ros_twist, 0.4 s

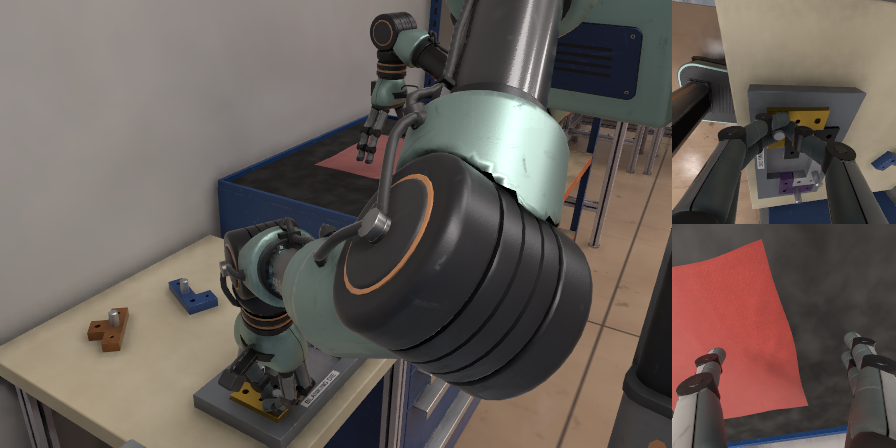R 545 -237 1033, 0 0 -100, 0 100 0, 126, tips 0 -75 146, 12 74 147, -12 74 147. L 270 345 908, 19 -16 -97, 97 20 15, 0, tips 0 7 145, 12 -2 145, -12 -13 147. Base. Camera -161 718 1416, 60 -68 -43, -74 -67 2

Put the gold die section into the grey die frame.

right_twist: {linear: {x: 0.000, y: 0.000, z: 0.000}, angular: {x: 0.00, y: 0.00, z: 0.00}}
right_gripper: {position: 0.126}
right_thumb: {thumb_x: 0.000, thumb_y: 0.000, thumb_z: 0.000}
right_index: {index_x: 0.000, index_y: 0.000, index_z: 0.000}
right_middle: {middle_x: 0.000, middle_y: 0.000, middle_z: 0.000}
left_twist: {linear: {x: 0.001, y: 0.000, z: -0.007}, angular: {x: 0.00, y: 0.00, z: 0.00}}
left_gripper: {position: 0.000}
left_thumb: {thumb_x: 0.000, thumb_y: 0.026, thumb_z: 0.009}
left_index: {index_x: 0.000, index_y: -0.001, index_z: 0.000}
left_middle: {middle_x: 0.000, middle_y: -0.030, middle_z: 0.010}
cmd_vel: {linear: {x: 0.000, y: 0.000}, angular: {z: 0.000}}
